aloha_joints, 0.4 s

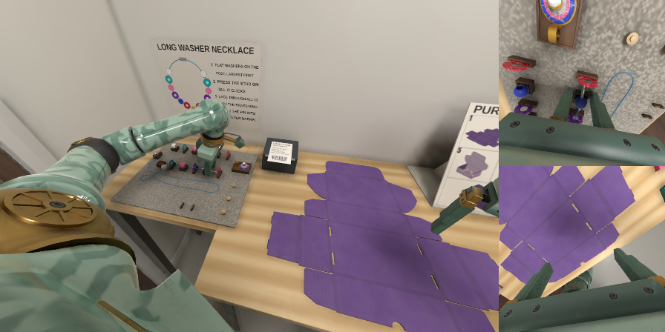R joints 116 39 -94 105 -113 113 -151, 468 -162 175, 0 0 -100, 0 -100 0, 110. L joints 46 66 -36 107 119 -139 16, 425 442 24, -8 18 -98, -90 -43 0, 31. Torso joints 298. Base. Head 38 42. Camera 148 52 452, 58 46 -67, 62 -79 0
[0.808, 1.160, -0.622, 1.862, 2.082, -2.420, 0.279, 0.29, 2.024, 0.676, -1.648, 1.837, -1.967, 1.977, -2.633, 1.00, 0.298, 0.000, 0.000, 0.000, 0.665, 0.734]

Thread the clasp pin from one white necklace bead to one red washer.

[0.825, 1.143, -0.637, 1.859, 2.086, -2.427, 0.296, 0.29, 2.024, 0.676, -1.648, 1.837, -1.966, 1.977, -2.633, 1.00, 0.298, 0.000, 0.000, 0.000, 0.664, 0.734]
